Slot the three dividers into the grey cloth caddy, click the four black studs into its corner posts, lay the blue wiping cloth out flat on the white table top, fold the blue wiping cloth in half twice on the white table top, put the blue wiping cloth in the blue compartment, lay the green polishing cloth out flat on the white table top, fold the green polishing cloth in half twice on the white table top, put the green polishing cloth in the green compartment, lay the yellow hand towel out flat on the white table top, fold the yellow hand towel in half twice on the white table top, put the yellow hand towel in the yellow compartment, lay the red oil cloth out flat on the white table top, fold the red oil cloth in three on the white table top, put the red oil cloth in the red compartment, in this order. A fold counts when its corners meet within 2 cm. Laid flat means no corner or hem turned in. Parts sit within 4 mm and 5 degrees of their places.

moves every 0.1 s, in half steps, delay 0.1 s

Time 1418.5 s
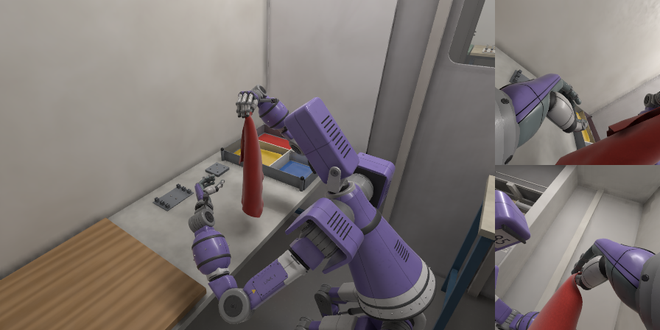C532 R496611514482549415479413455000t515543623i521554625m504550625r487548621e557659551 L465672498560497580580500440035t515478625i521428626m504428625r488427622e488709387

hold
hold
hold
hold
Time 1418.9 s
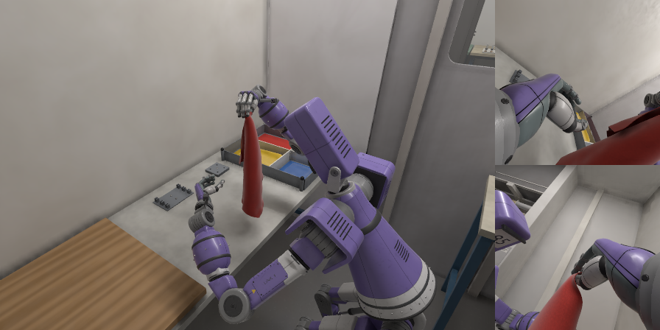C532 R496611514482549415479413455000t515543623i521554625m504550625r487548621e557659551 L465672498560497580580500440035t515478625i521428626m504428625r488427622e488709387

hold
hold
hold
hold
hold
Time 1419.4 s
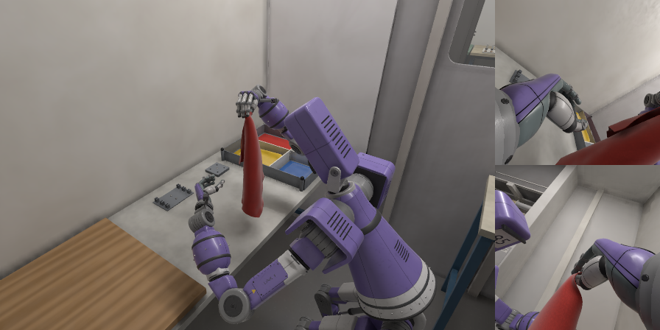C532 R496611514482549415479413455000t515543623i521554625m504550625r487548621e557659551 L465672498560497580580500440035t515478625i521428626m504428625r488427622e488709387

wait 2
L505496503500498500500
L509492504500496500500
L516488509500492500500
L523486511500490500500
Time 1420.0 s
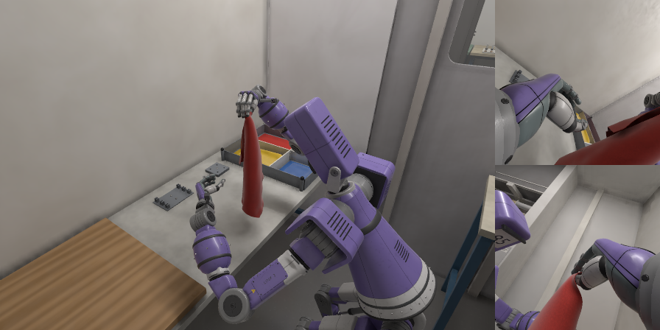C532 R496611514482549415479413455000t515543623i521554625m504550625r487548621e557659551 L466671499559497581581500441035t515478625i521428626m504428625r488427622e488708386

L525482511500490500500
L525480509500490500500
L523480509500490500500e496484499
L523480511500488500500
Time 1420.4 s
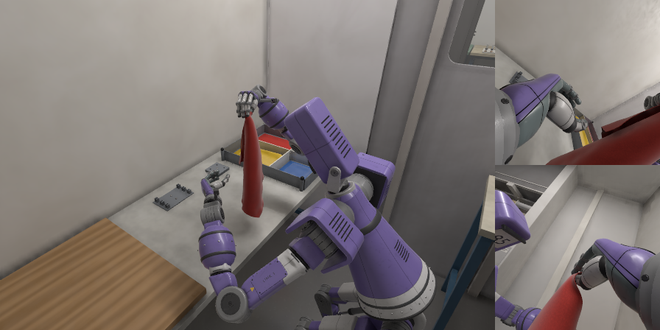C532 R496611514482549415479413455000t515543623i521554625m504550625r487548621e557659551 L471668501553497585585500447035t515478625i521428626m504428625r488427622e487703383

L523480513500488500500
L523482513500488498500
L523482511500490500500
L521482512500490500500
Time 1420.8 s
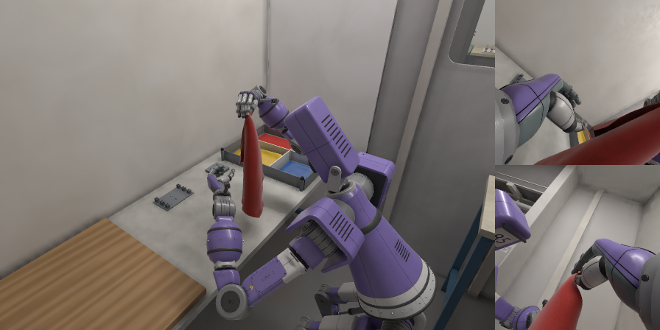C532 R496611514482549415479413455000t515543623i521554625m504550625r487548621e557659551 L476664504545497589589500455035t515478625i521428626m504428625r488427622e487706388

L517486511500490500500
L512490508500494500500
hold
L502498502
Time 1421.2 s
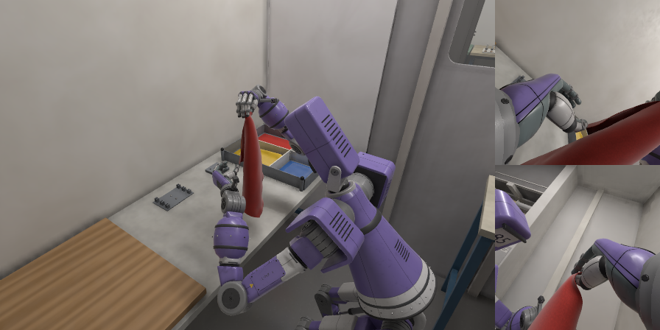C532 R496611514482549415479413455000t515543623i521554625m504550625r487548621e557659551 L479660506539497592592500461035t515478625i521428626m504428625r488427622e487710394

hold
hold
L502500502500498500500
L507500505
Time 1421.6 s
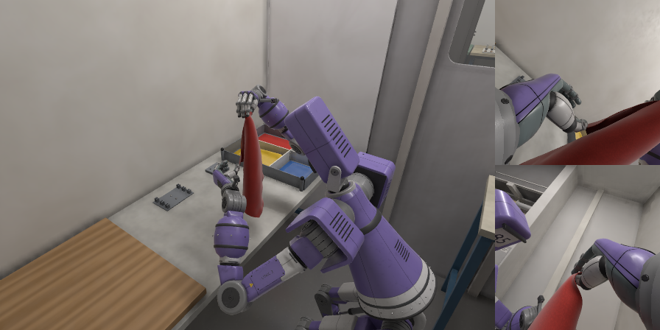C532 R496611514482549415479413455000t515543623i521554625m504550625r487548621e557659551 L480660507539497592592500461035t515478625i521428626m504428625r488427622e487710395

L510498508500498500500
L513496511500496500500
L515498511500496500500
L515498511500496500500
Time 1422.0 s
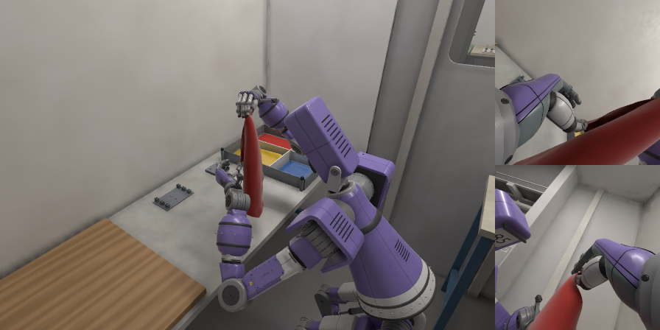C532 R496611514482549415479413455000t515543623i521554625m504550625r487548621e557659551 L482660509537497593593500463035t515478625i521428626m504428625r488427622e487712398

L513498511500496500500
L511498512500496500500
L509500514
L508500517
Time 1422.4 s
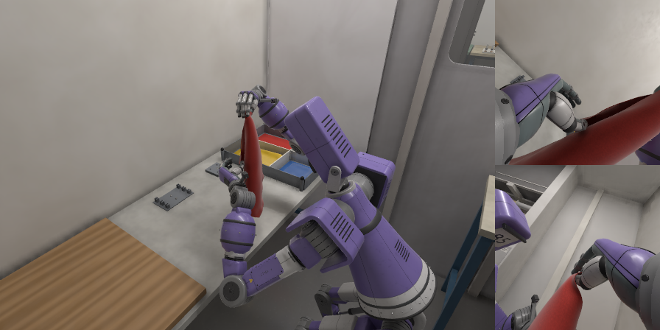C532 R496611514482549415479413455000t515543623i521554625m504550625r487548621e557659551 L484659511534497594594500466035t515478625i521428626m504428625r488427622e487714404

L503498516
L502498516m500501500r500501500
L500498516
L500498516t500499500i500501500m500501500r500502500
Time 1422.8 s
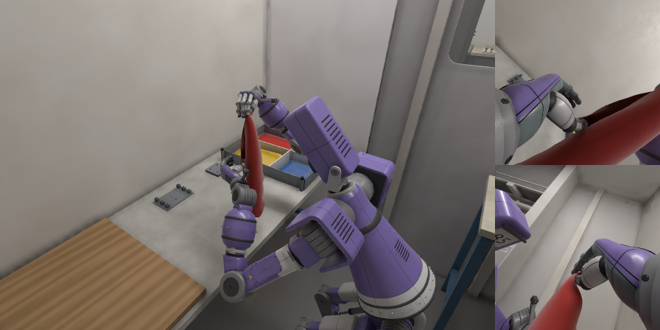C532 R496611514482549415479413455000t515543623i521554625m504550625r487548621e557659551 L485659515534497594594500466035t515478625i521428626m504428625r488428622e487715408

L499498515r500501500
L499500515r500501500
L499500513t500499500m500501500e496494509
L498500509
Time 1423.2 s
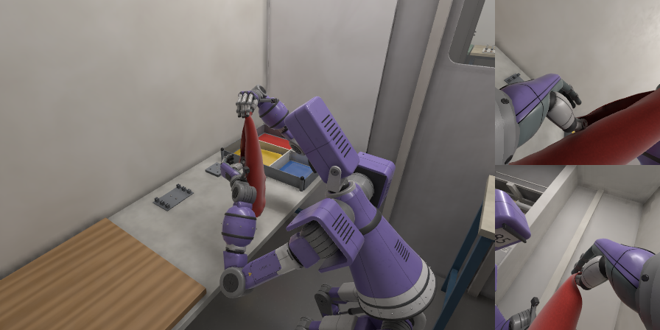C532 R496611514482549415479413455000t515543623i521554625m504550625r487548621e557659551 L485659518534497594594500466033t515478625i521429626m504429625r488429622e487715412

L499500504
hold
hold
hold
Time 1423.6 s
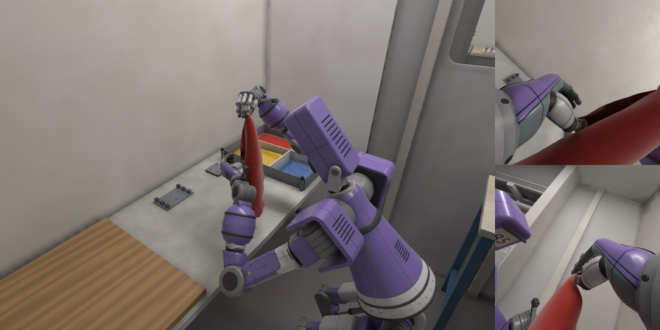C532 R496611514482549415479413455000t515543623i521554625m504550625r487548621e557659551 L485659519534497594594500466032t516477625i521429626m504430625r488429622e487714413

hold
hold
hold
hold
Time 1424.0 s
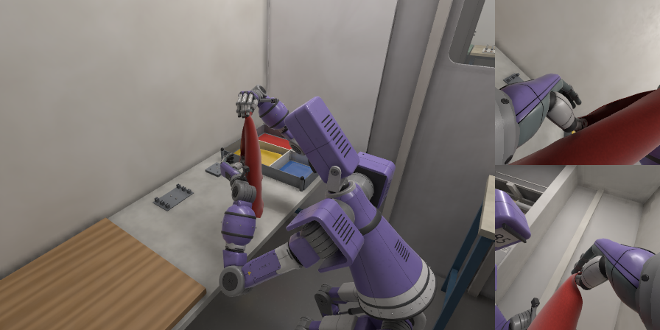C532 R496611514482549415479413455000t515543623i521554625m504550625r487548621e557659551 L485659519534497594594500466032t516477625i521429626m504430625r488429622e487714413

hold
hold
hold
hold
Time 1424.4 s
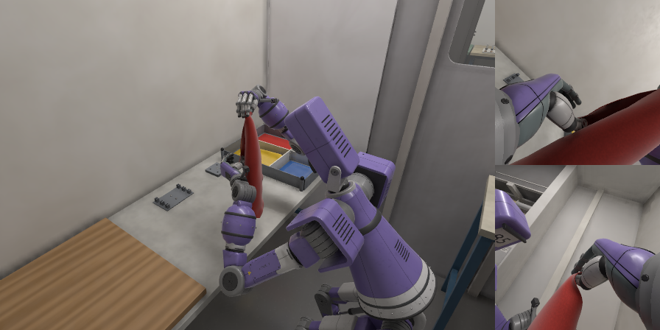C532 R496611514482549415479413455000t515543623i521554625m504550625r487548621e557659551 L485659519534497594594500466032t516477625i521429626m504430625r488429622e487714413

hold
hold
hold
hold
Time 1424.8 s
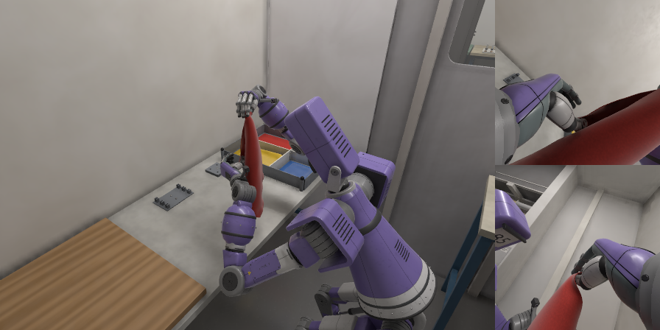C532 R496611514482549415479413455000t515543623i521554625m504550625r487548621e557659551 L485659519534497594594500466032t516477625i521429626m504430625r488429622e487714413

hold
hold
hold
hold
hold
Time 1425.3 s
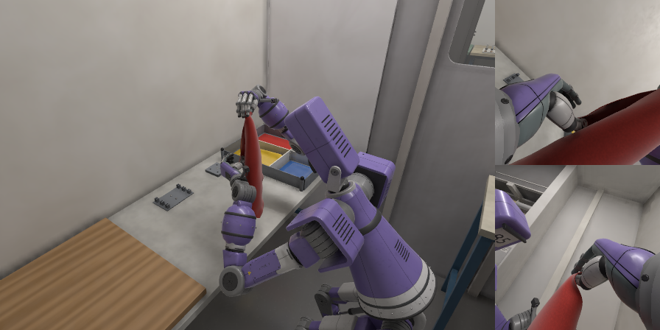C532 R496611514482549415479413455000t515543623i521554625m504550625r487548621e557659551 L485659519534497594594500466032t516477625i521429626m504430625r488429622e487714413

hold
L504500499t499496500i500504500m500504501r500504500
L506502499t500494499i500503499m500501500r500506500
L505502497t500497500i500503500m500501500r500502500
L505500497t500495500i500505500m500505500r500505500
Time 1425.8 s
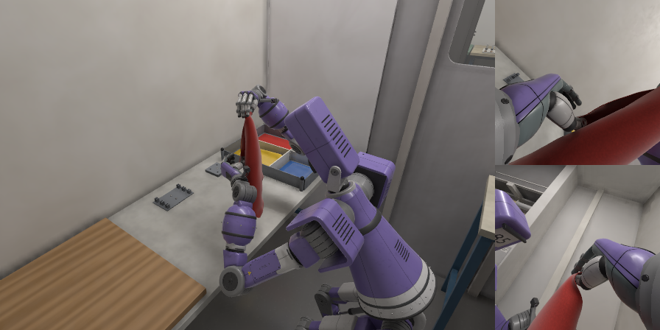C532 R496611514482549415479413455000t515543623i521554625m504550625r487548621e557659551 L486659519534497594594500466027t515474625i521432625m504432626r488432622e487715413

L505500497i500509500m500508500r500506500
L507500496t500495500i500505500m500505500
L507500496t500495500i500505500m500506500r500506500
L505500497t500495500i500505500m500505500r500506500
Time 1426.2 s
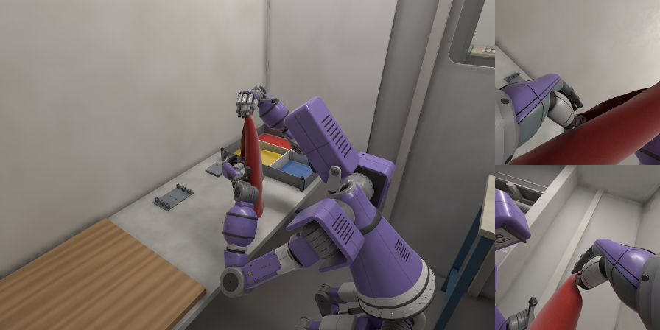C532 R496611514482549415479413455000t515543623i521554625m504550625r487548621e557659551 L487659518534497594594500466015t515469625i521439625m504438625r488439622e487715413

Lt500495500m500505500r500506500
Lt500495500i500506500m500506500r500506500
Lt500495500i500505500m500505500r500506500
Lt500495500i500506500m500506500r500506500
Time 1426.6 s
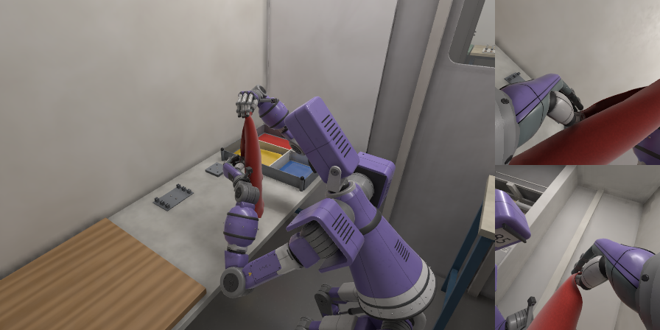C532 R496611514482549415479413455000t515543623i521554625m504550625r487548621e557659551 L488659518534497594594500466004t515463625i521444626m504444626r488446622e487715413

Lt500495500i500506499m500506500r500506499
Lt500493499i500507498m500506499
Lt500492499m500505499
Lt500491497m500503498
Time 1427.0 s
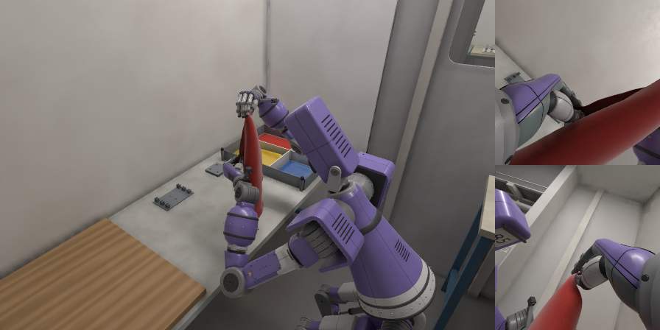C532 R496611514482549415479413455000t515543623i521554625m504550625r487548621e557659551 L488659518534497594594500466000t515461626i521448626m504450626r487453621e487715412

Lt501484494i499510496m501505497
Lt502476490i498515494m501507496
hold
Lt502476490
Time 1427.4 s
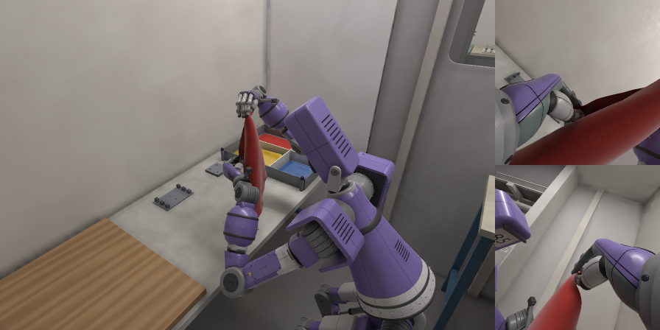C532 R496611514482549415479413455000t515543623i521554625m504550625r487548621e557659551 L488659518534497594594500466000t515460625i521449626m504450626r487453621e487715412

hold
hold
hold
hold
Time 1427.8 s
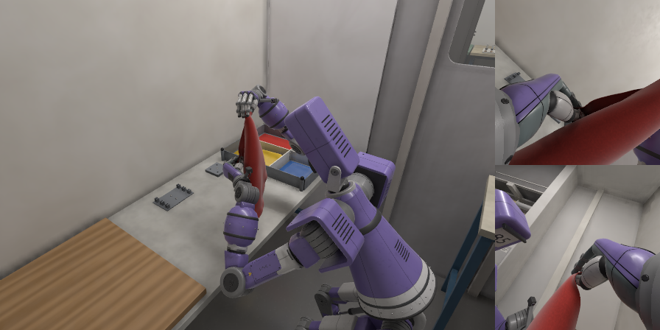C532 R496611514482549415479413455000t515543623i521554625m504550625r487548621e557659551 L488659518534497594594500466000t515460625i520450625m504451625r487453621e487715413

hold
hold
hold
hold
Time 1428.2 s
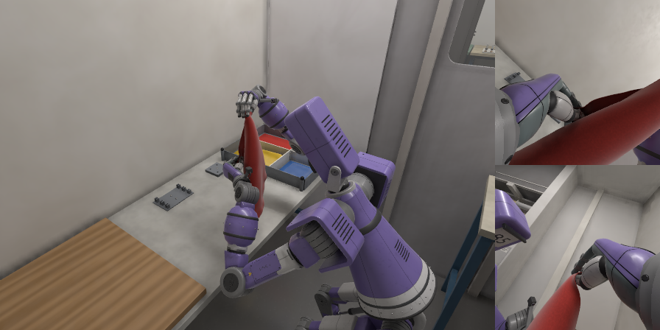C532 R496611514482549415479413455000t515543623i521554625m504550625r487548621e557659551 L488659518534497594594500466000t515460625i520450625m504452625r487453621e487715412

hold
hold
hold
hold
R502502500503504503500 L495498497499500504500
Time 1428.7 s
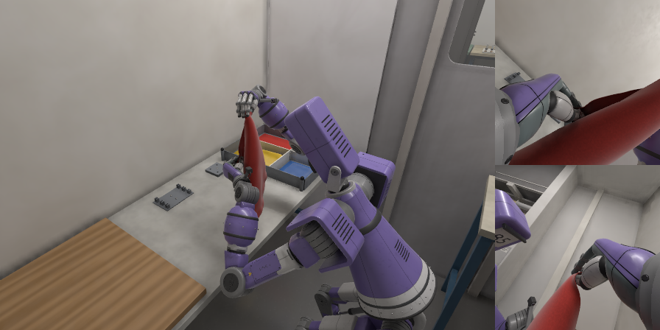C532 R496611514482549415479413455000t515543623i521554625m504550625r487548621e557659551 L488659518534497594594500466000t515460625i520450625m504452625r487453621e487715412

R504502499504508507500 L492496492498500509500
R508504498507512511500 L487494487497500513500
R510506498509514514500 L480494484496500517500
R509508496510516516500 L478492482496500519500
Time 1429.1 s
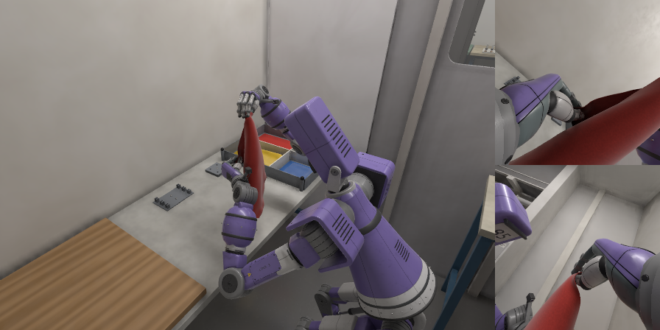C532 R497611514475550417481414453000t515543623i521554625m504550625r487548621e559661553 L486659516534501594594505466000t515460625i520450625m504452625r487453621e486713410

R507506496510516516500 L479490480496500517500
R508506498512516516500 L482490482496498517500
R510506498512516516500 L482492484496498519500
R509508496510516516500 L484492483494500520500
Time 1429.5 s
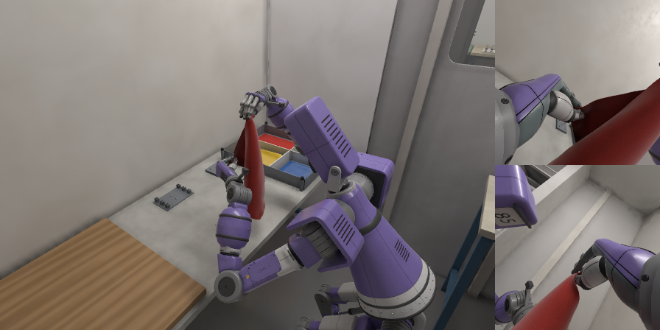C532 R498613514459553426485416448000t515543623i521554625m504550625r487548621e564665557 L481657512533508594593517466000t514460625i520450625m504452625r487453621e484708403

R509508496510516516500 L484490483494500518500
R509506496509516514500 L484486483496500517500
R511506495509516514500 L484484485496500519500
R511506493510514516500 L484486485496500519500
